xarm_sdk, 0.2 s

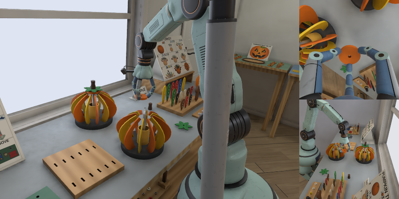R 404 -139 173, 1 2 -100, 33 -94 -2, 49, tips 0 -32 146, 30 17 146, -28 17 146. Base. Camera -176 614 564, 53 -75 -40, -80 -60 8
arm.set_servo_cartesian([403.5, -139.2, 172.5, -178.9, -0.7, 19.3])
arm.set_gripper_position(295)
arm.move_thumb(0.0, -31.5, 146.2)
arm.move_index(29.6, 16.6, 146.2)
arm.move_middle(-28.0, 16.8, 146.4)
base.move(0.0, 0.0, 0.0)

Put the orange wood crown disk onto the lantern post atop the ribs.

arm.set_servo_cartesian([363.2, -99.5, 195.8, -178.7, -0.1, 18.1])
arm.set_gripper_position(208)
arm.move_thumb(0.0, -18.9, 142.5)
arm.move_index(13.0, 8.3, 140.4)
arm.move_middle(-11.9, 6.9, 140.2)
base.move(0.0, 0.1, 0.0)
